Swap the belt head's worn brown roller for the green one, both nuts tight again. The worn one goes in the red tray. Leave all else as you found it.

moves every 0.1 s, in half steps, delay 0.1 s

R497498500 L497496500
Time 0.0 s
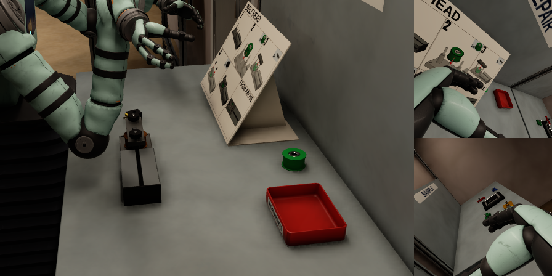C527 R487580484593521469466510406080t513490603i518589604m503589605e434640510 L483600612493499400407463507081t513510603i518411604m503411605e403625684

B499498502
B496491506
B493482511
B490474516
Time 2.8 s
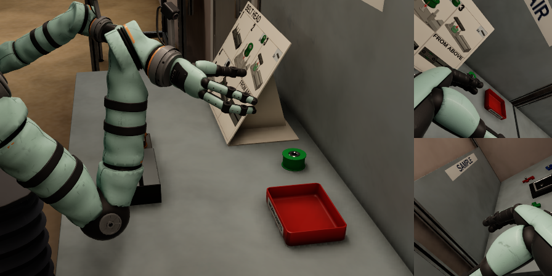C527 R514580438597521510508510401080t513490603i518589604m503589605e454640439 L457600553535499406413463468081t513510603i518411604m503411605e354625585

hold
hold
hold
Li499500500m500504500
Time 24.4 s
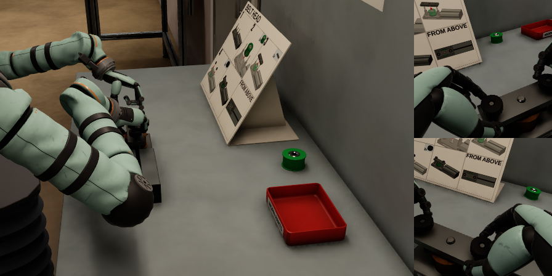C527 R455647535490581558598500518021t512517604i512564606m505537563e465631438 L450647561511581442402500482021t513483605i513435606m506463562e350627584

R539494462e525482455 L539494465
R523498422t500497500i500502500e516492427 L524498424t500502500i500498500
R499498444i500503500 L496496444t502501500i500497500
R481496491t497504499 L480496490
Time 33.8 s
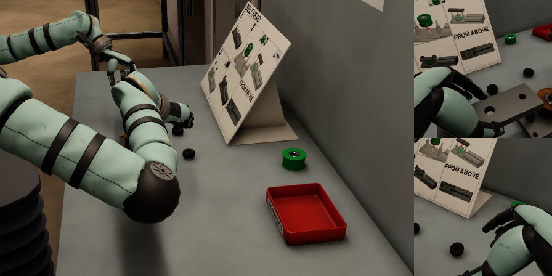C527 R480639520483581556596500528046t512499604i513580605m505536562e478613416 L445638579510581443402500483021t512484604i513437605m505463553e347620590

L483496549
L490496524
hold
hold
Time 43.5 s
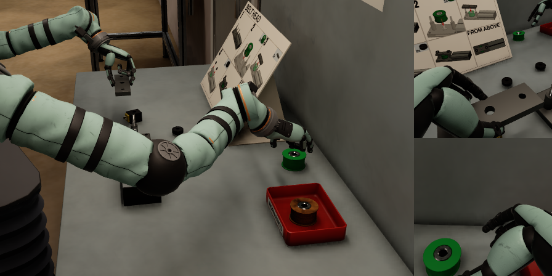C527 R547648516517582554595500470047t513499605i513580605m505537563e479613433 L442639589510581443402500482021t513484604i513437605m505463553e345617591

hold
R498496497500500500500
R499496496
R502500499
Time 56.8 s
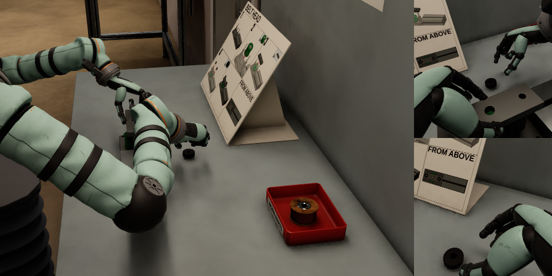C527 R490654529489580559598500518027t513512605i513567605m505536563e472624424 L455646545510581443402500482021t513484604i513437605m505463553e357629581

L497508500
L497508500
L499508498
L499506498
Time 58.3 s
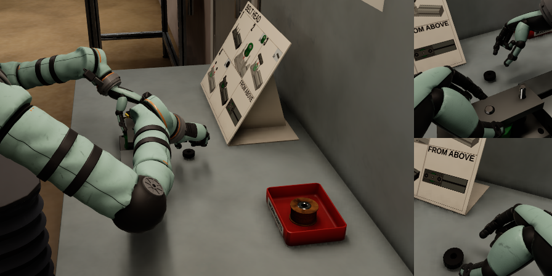C527 R490654529489580559598500518027t513512605i513567605m505536563e472624424 L455652545510581443402500482022t513484604i513437605m505463553e356631579

Lt500502500i500499500
L499492498t500502500i500498500
L500474500t500506500i500495500m500500501
L502458506t500504500i500496500m500501503
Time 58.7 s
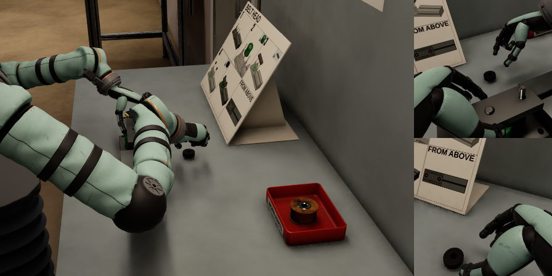C527 R490654529489580559598500518027t513512605i513567605m505536563e472624424 L455651545510581443402500482026t513487604i513434605m505463553e356631579

L518450529497500500500t500502500i500499500m500501504
L537450552i500502500m500500505e539468516
L551468572497500500500t500499500m500500505
L557486580497500500500m500500505
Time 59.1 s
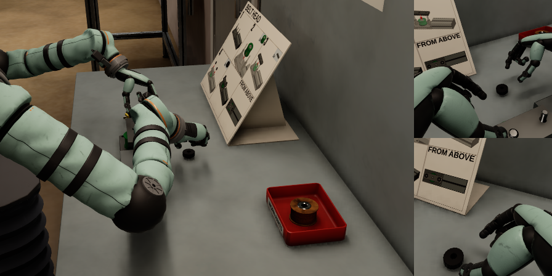C527 R490654529489580559598500518027t513512605i513567605m505536563e472624424 L461641554510580441402500482029t513490604i513432605m505463558e361625583

L559496583497500500500
L558504581
L551528572499498498500
L540550555i499500500
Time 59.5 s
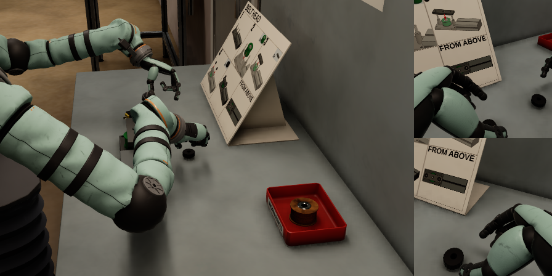C527 R490654529489580559598500518027t513512605i513567605m505536563e472624424 L474642572510579439401499483028t513489604i513433605m505464562e373619583

L521556532
L504550509
L497530500
hold
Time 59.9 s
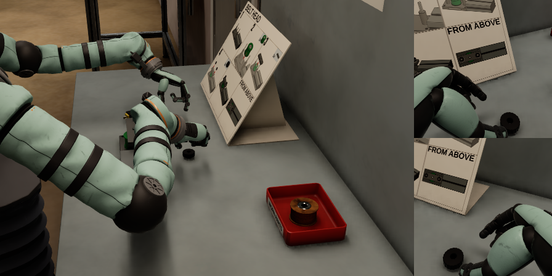C527 R490654529489580559598500518027t513512605i513567605m505536563e472624424 L478654578510578439402499483028t513489604i512433605m505464562e381618579

hold
hold
R497510510 L500510490
R497522520 L502522479
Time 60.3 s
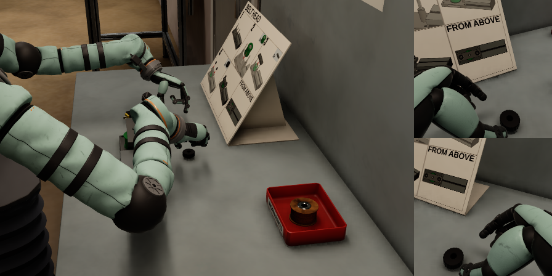C527 R490655530489580559598500518027t513512605i513567605m505536563e472624424 L478654577511579439402500482028t513489604i512433605m505464562e381619578

R496532525 L503532473
R493534527 L503534470
R492528523 L501528474
R495518513t500503500i500497500 L499518481t499497500i500503500
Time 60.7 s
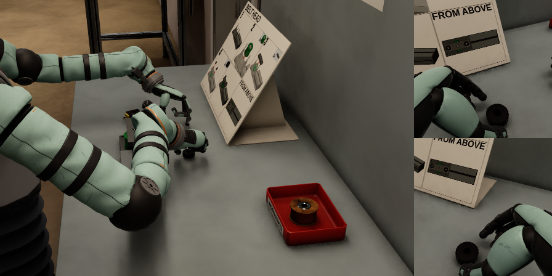C527 R489662535489580559598500518027t513512605i513567605m505536563e469627430 L479662572511579439402500482028t513489604i512433605m505464562e381622575

R497508507t500509500i500492500 L499508488t499492500i500509500
Rt500512500i500488500 L499500496502500499500t500488500i501512500
Rt500506500i500493500 Lt500489500i500508500
Rt500505499i500495499m500500499 L497496500500500500500t500496500i500506500
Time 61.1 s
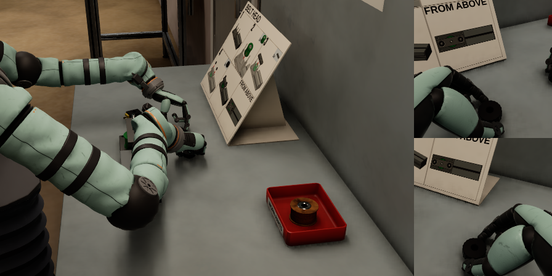C527 R489664537489580559598500518016t513520605i513559605m505536563e468629432 L480664570511579440402500482016t512481605i513441606m505464562e381624573

Rt501510497i502490497m500500497 Li500505499
Rt501516496i502485496 Lt501493498i502511497m500500499
Rm500500497 Lt501486496i502516495m500500497
Rt501516496i502485496m500500497 Lt501483495i502516495
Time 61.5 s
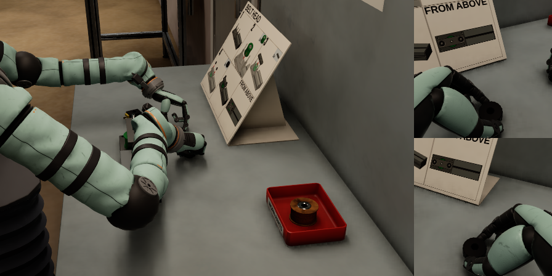C527 R489664537489580559598500518013t513521604i513557605m505537560e468629432 L479664570511579439402500482015t512481605i513444605m505464561e381624573

Lt502482495i502516495m500500497
Ri502485496m500500497 Lm500500497
hold
R497496500 Lm500500497
Rm500500498
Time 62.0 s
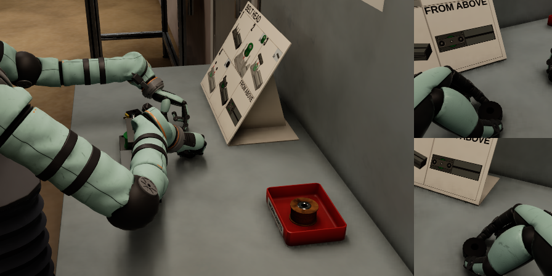C527 R489664537489580559598500518013t513521604i514557605m505537556e468629432 L479664570511579439402500482014t513480604i513444605m505463557e381624573

hold
Lt501483496m500500498
Rt502515496m500501498
R497486500e508492501 L499486498
R497468500e514486502 L499466498m500499499
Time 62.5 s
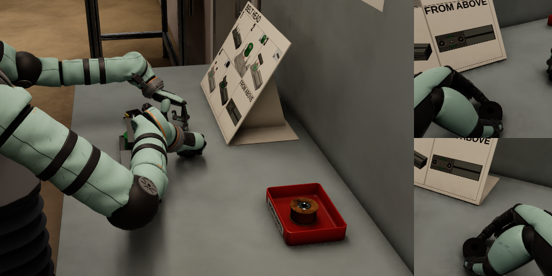C527 R489664537489580559598500518013t513521604i513557605m505537554e468629432 L479664570511579439402500482014t513480605i513444605m505463554e381624573

R497444500e517480503 L496444498
R496418498e520474503 L495420496
R482408496e519476506 L484410492
R458414493e511486509 L466414483
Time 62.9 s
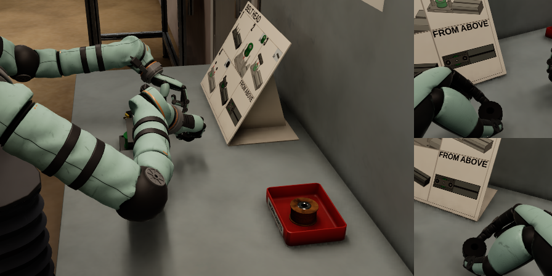C527 R488650537489580559598500518014t513521604i513557605m505538553e471625432 L479650570511579440402500482014t513480605i513444605m505463553e380621577

R436434489e498502511 L444432474
R415460485e484518512 L426458465
R402482484e473530514 L415480457
R400494483e466538517 L413492457
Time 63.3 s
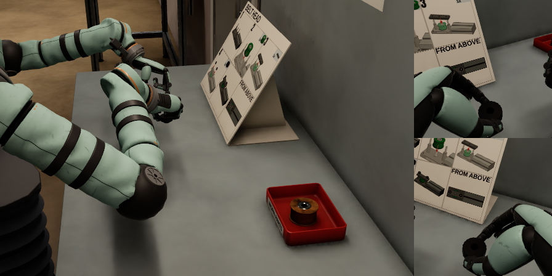C527 R473639534490580559598500518014t513521604i513557605m505538553e471625434 L466639564512579440402500481014t513480605i513444605m505463553e368620584

R418504485e466536514 L427504464
R447518491e475526506 L455518475
R473520497 L479520488
R490510497
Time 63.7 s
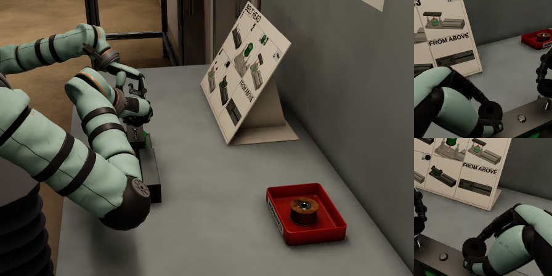C527 R458641532490580559598499518014t513521604i513557605m505538553e464632436 L453641557511579440402500482014t513480605i513444605m505463553e354624586

hold
hold
hold
R498498497 L498498497
R499500496 L498500497
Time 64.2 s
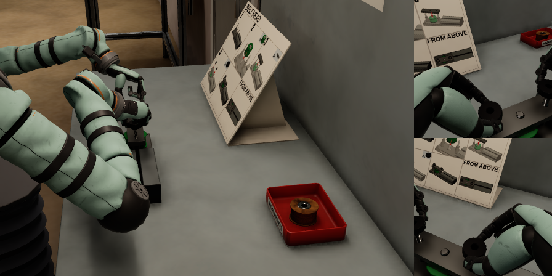C527 R458642532489580559598500518014t513521604i513557605m505538553e463633436 L453641557511579439402500482014t513480605i513444605m505463553e353624585

R499502496 L500502497
R500506497 L500506497
R500508497 L499508498
R499508498 L499508498
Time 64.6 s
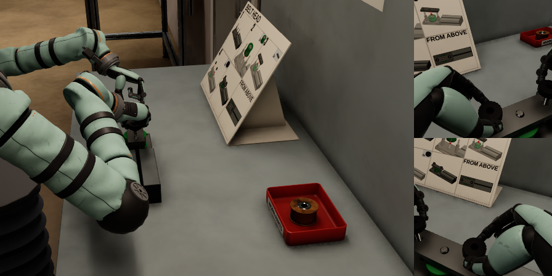C527 R458643532489580559598500518014t513521604i513557605m505538553e463633435 L453643557511579439402500482014t513480605i513444605m505463553e353625585

R499508498 L499506498
R499508498 L498508497
R500508497 L498508497
R499508498 L499508498
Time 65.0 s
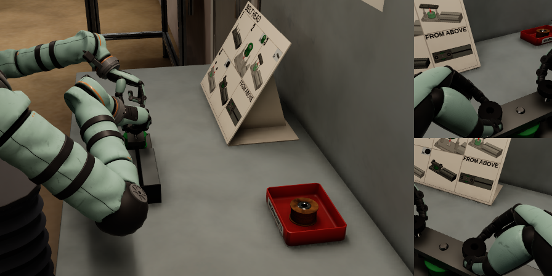C527 R458645532489580559598500518014t514521604i513557605m505538553e463633434 L453645557511579439402500482014t512480605i513444605m505463553e353626584

R499510498 L499510498
R499506498 L499506498
hold
L498500497
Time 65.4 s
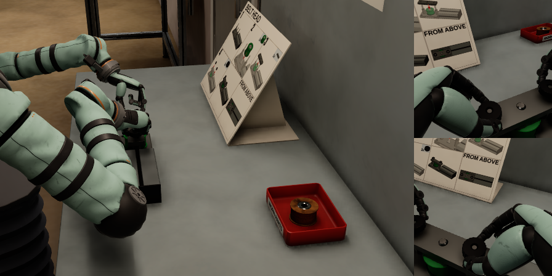C527 R458648531489580559598500518014t514521604i514557605m505538553e463634434 L453647557511579439402500482014t512479604i513443605m505463553e353627584

hold
hold
R499498498 L499498498
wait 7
Rt501512497i501489497 Lt501488497i502513497
R500500500t500504499i500496499 L498498497t500496499i501505499
Rt500499500i500501500 Lt500501500i500499500
R498498501t500499500 L497498500t500502500i500499500
R497496517497500500500t500499500i500502500 L495496513503500500500t500502500i500499500
R492492530t500498500i500502500 L491492526506500501500t500503500i500499500
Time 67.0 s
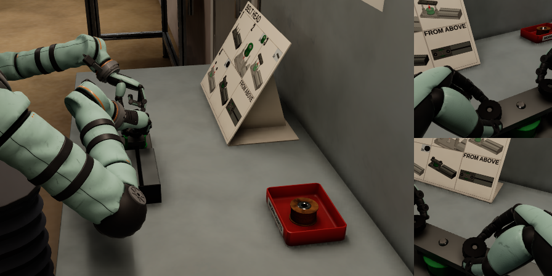C527 R457648532489580559598500518017t514519605i513558605m505538553e463634434 L453647557511579440402500482017t512480604i513440606m505463553e353627584

R481490526497500500500t500498500i500502500 L482490523506500501500t500504500i500497500
R474492504i500502500m500499503 L474492504t500503500m500501503
R486496460m500500505e499504468 L486498460i500498500m500501506
R509500427t499500500i499502500m500500505e514496431 L509500427m500501506
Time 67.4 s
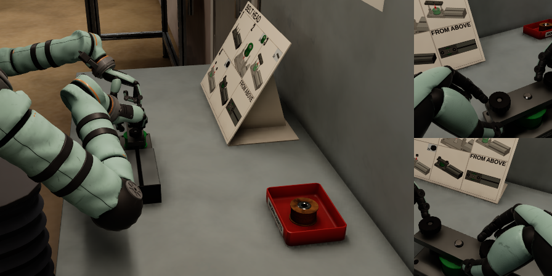C527 R454647535489581557598500518020t514517605i514561605m505537554e460635440 L449646561511581442402500482021t512484604i512437606m505463554e349625586

R535500443m500500505e524484441 L536498440m500500505
R544494483i499493499e526478481 L546494482i502509499
R525496541i500498500m500499503e512486538 L525496539t501500500i501503499m500500502
R495502575m500500502e495498572 L493502576i500501500m500500502
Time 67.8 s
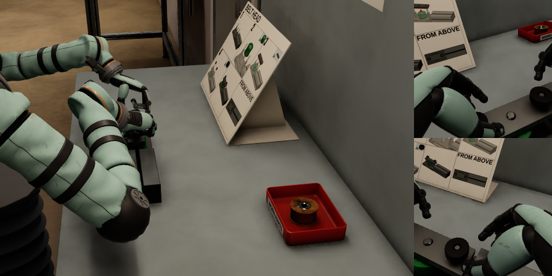C527 R461647528489581558598500518020t513517605i513562605m505537560e464633430 L456646553510581442402500482021t512484604i513438605m505464560e356627583

R464500556e481510556 L463500558
R453500517t508509500e475520523 L452496515t495493499
R472498458t503504500m500500501e487516468 L473498455t498497500
R503498422t501501500e506504429 L505498420
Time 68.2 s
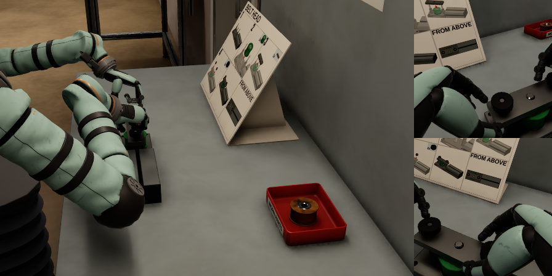C527 R454647536489581557598500518020t513516604i513562605m505537561e461634440 L449647561511581442402500482021t513484604i513438606m505464562e350625586

R533496439e521486440 L535494436
R544494483e526478481 L545494480i502508499
R526498543e512486538 L525496541
R494502578e494498571 L492502577i500501500
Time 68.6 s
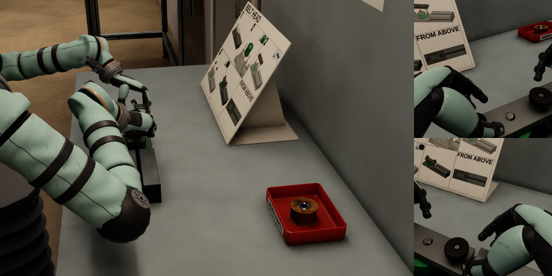C527 R461647528489581558598500518020t513517605i513562605m505537562e464632430 L456646553510581442402500482020t512483605i513438605m505464562e356627583

R462498557e479510557 L463500558i500499500
R453498517t507509500e475520523 L451498518t494494499
R474498457t502504500e488516467 L474500457
R505500420t500501500e508504428 L505498420t500499500
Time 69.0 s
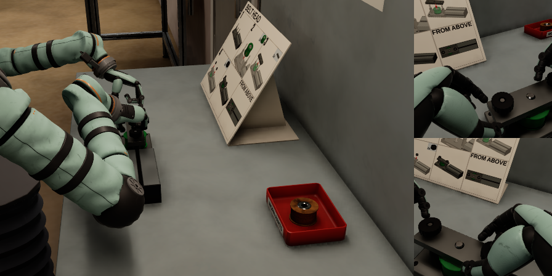C527 R454647536489581557598500518020t513516604i513562605m505537562e461634440 L449647561511581442402500482021t512484605i513438605m505464562e350625586

R535498438e522486442 L532494435
R544492483e524478483 L544494479i502508500
R524496544e511486539 L525496541i500503500
R494502578e495498572 L494502578i500501500
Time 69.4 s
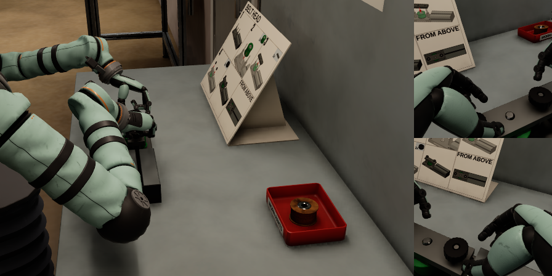C527 R461647528489581558598500518020t513517605i513562605m505537562e464633430 L456646553510581442402500482020t513483605i513438605m505464562e356627583

R462500557e482510557 L463500558
R453500517t508509500 L451498518t494493499
R472498458t503504500 L474498457t498497499
R502498420e506504429 L505498420
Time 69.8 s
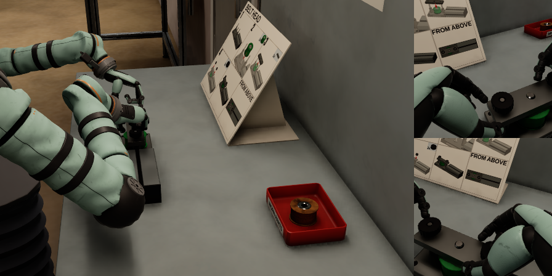C527 R454648536489581557598500518020t513516604i513562605m505537562e461634440 L449647561511581442402500482020t513484605i513438605m505464562e350625586

R535496438e524484441 L533494437
R547494483t499500500i499494499e526476481 L545494480t500501500i502508500
R526498543e512484538 L525496541i500502500
R492502577e495498572 L493502576
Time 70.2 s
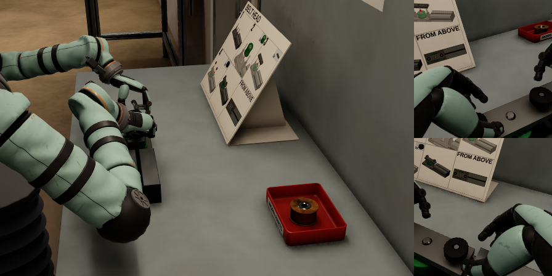C527 R461647528489581558598500518020t513517605i513562605m505537562e464632430 L456647553510581442402500482020t512483604i513438605m505464562e356626583

R462498557t504502500 L463500558
R453498517t509508500 L451498518t494493499
R474498460t503504500 L472498458t498497500e477516489
R503500422t501501500 L503498419
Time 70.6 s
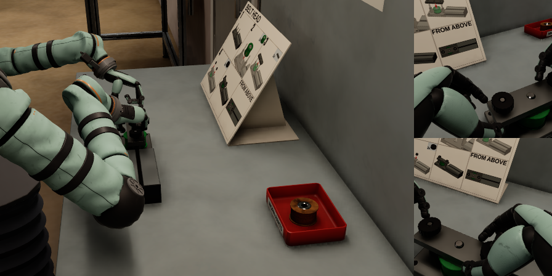C527 R454648536489581557598500518020t513516604i512562605m506537562e461634440 L449647561511581442402500482021t513484604i513438605m505464562e350624586

R535498438e524484441 L535496436
R544492483i500494500e529474482 L545494480i502508500
R525496541t499500500i500499500e515484538 L525496541i501502500
R493502576e495498572 L492502577
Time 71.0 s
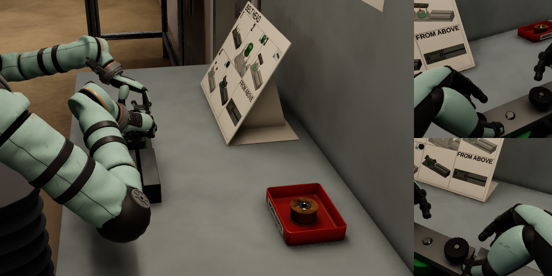C527 R461647528489581558598500518020t513517604i512562605m506537562e465632430 L456647553510581442402500482020t512483605i513438605m505464562e356627583

R462500557t503502500e480512558 L463500558
R453498517t507508500e475520523 L453496517t494493499
R475498459t503504500e488516467 L472498458t499497499
R505500420t501501500e505502428 L503498422t500499500
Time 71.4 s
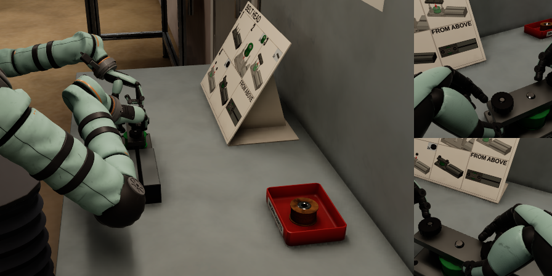C527 R454648536489581557598500518021t513516604i512562605m506537562e462634440 L449647561511581442402500482021t512484604i513438605m505464562e350625585

R533498439i500498500e520486442 L534496434
R544494483i500494500e524478483 L545494477i501508500
R525496541i500498500e512486538 L525496541i500503500
R494502578e495498572 L493502579i500501500
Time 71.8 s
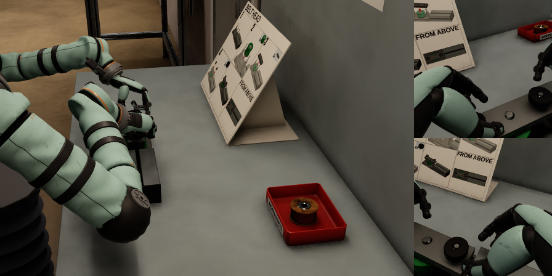C527 R461648528489581558598500518020t513517604i513562605m506537562e465632430 L456647553510581442402500482020t512483605i513438605m505464562e356627583

R462500557e480510558 L463500558
R453498517t507509500i500501500e475520523 L453496517t495493499
R472496458e488516467 L472498458
R505500420t500501500e506504429 L503500422t500499500
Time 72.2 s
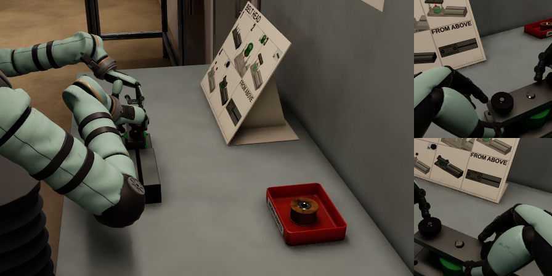C527 R454648536489581557598500518020t513516604i513562605m506537562e461634440 L449648561511581442402500482020t513484605i513438605m505464562e350625585

R533498439i500498500e521486440 L535494436
R544494483i500494499e524478483 L546492479i502508500
R526496543i500498500e512486538 L525496541
R494502578e495498572 L492504577i500501500
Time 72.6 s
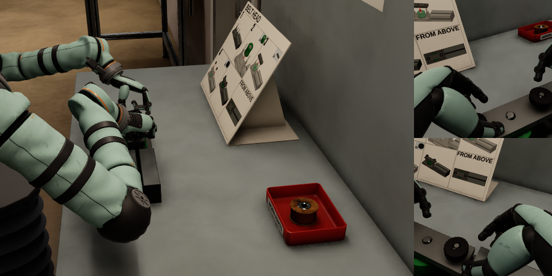C527 R461648528489581558598500518020t513516604i513562605m506537562e465632430 L456647553510581442402500482020t513483605i513438605m505464562e356627583

R462498557e480510558 L463500558
R453498517t508509501e475520523 L451496518t493493499i499499500
R472498458e488516467 L472498458t498497499i500499500
R503500422t501501500e506502429 L505500420
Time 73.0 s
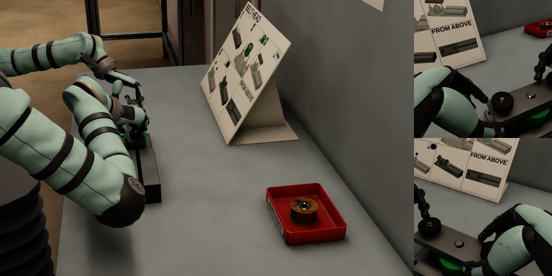C527 R454648536489581557598500518020t513516605i513562605m506537562e462634440 L449648561511581442402500482020t513484605i513438605m505464562e350625586

R533498439e520486442 L535494436
R544494483e526478481 L545492477i502508500
R525496541e514486540 L524498540i500503500
R496502577e496498570 L494504578i500501500
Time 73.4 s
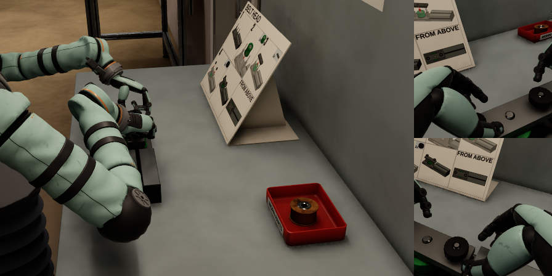C527 R461648528489581558598500518020t513516605i513562605m506537562e465632429 L456647553510581442402500482020t512483604i513438605m505464562e356627583

R478500545 L478502548t498499500
R480500502t507509500 L478498504t495494500
R487498482t503506500 L487496482
Rt501502500
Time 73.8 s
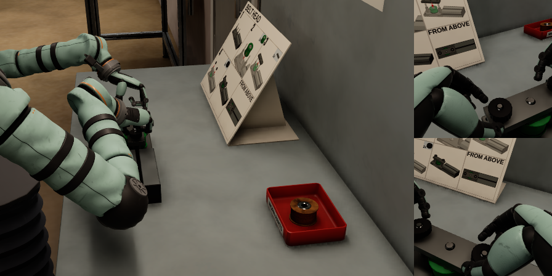C527 R458649535489581557598500518021t513516604i513562605m506537562e463633437 L453648560511581442402500482021t513484604i513438605m505464562e353625585

Rt499500500
Rt499499500
R495496503 L495498503
R482496513 L484496512
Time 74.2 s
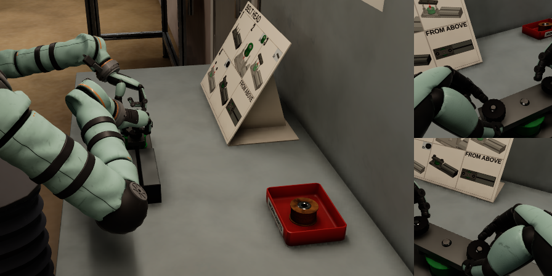C527 R457648533489581558598500518020t513517604i513562605m506537562e463634436 L452648559510581442402500482020t512483605i513438605m505464562e352625585

R474496511 L474496511t501500500
R485498472e499504478 L486498473
R508500433e514494433 L508500433
R534498444e522484442 L533498439
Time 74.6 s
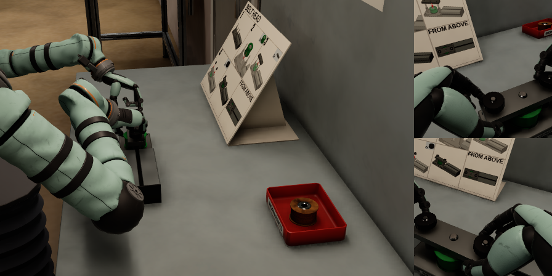C527 R455648532490581557598500518023t513516604i513568606m506537562e461635437 L450648558511581442402500482023t513483605i511431605m505464562e349625585

R546494485i500493499e526478481 L545494480i502508500
R525498541i500498500e512486538 L525496539i500503500
R495502575e495498572 L495502575i500501500
R464498556i500501500 L463500558t497499500
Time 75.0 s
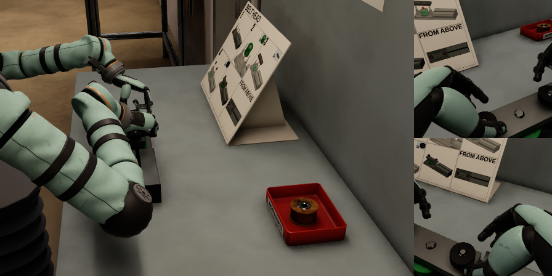C527 R461648532489581558598500519026t507511604i513561605m506537562e465632433 L456648556510581442402500483024t518488605i513439606m505464562e356626584

R453498517t507509500 L451496518t494493499i500499500
R472498458t503504500 L472498458t498497499
R505500420t501501500e508500428 L505498420e512524479
R533496439e525480443 L535494436
